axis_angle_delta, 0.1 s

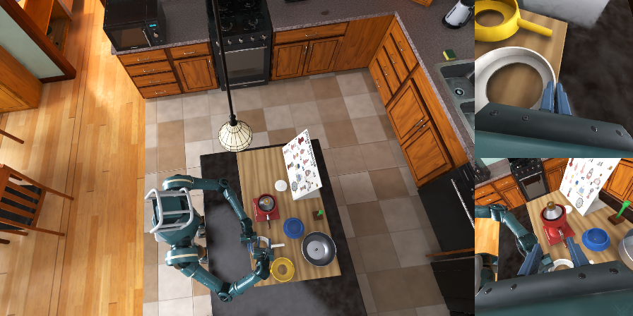R 521 -188 1245, 20 80 -56, 97 -25 -1, 49. L 434 -199 969, -1 -70 -71, -100 1 0, 4. Base. Camera 446 -385 2900, 0 41 -91, 99 -15 -7

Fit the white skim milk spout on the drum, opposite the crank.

right position: 0.0 0.0 0.0
left position: 0.0 0.1 3.6; rotation: -0.30 -0.95 0.05 0.2; gripper: 0.0
base: 0.0 0.0 0.0
